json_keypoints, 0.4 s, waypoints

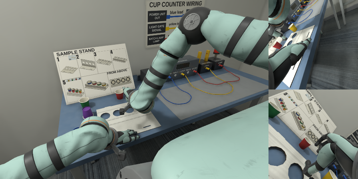R 589 25 55, 52 -2 -85, 85 -1 52, 33, tips 12 8 92, 13 70 93, 5 36 62. L 352 116 -3, -11 -5 -99, -69 72 4, 25, tips 47 -87 62, 22 -120 81, 4 -129 86. Base. Camera 53 185 444, 80 -31 -51, -38 -93 -4
{"right": {"points": [526.5, 27.4, 157.2, 566.8, 25.3, 41.2, 611.7, 24.7, 68.8], "thumb": [12.5, 8.0, 91.9], "index": [12.5, 70.2, 92.5], "middle": [5.4, 36.5, 62.2]}, "left": {"points": [365.9, 122.1, 115.9, 336.6, 131.7, -2.2, 367.5, 99.7, -4.1], "thumb": [46.6, -87.4, 62.5], "index": [22.2, -120.3, 81.2], "middle": [3.6, -128.8, 85.6]}, "base": [0.0, 0.0, 0.000]}

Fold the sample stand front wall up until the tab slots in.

{"right": {"points": [550.6, 27.2, 157.3, 568.2, 25.7, 35.7, 617.9, 24.4, 54.5], "thumb": [12.6, 8.3, 92.6], "index": [12.5, 70.4, 92.6], "middle": [5.4, 36.7, 61.8]}, "left": {"points": [368.3, 120.2, 110.5, 341.0, 127.2, -7.0, 361.3, 106.0, -9.3], "thumb": [46.7, -87.8, 62.7], "index": [22.1, -120.3, 81.2], "middle": [1.7, -116.9, 96.7]}}
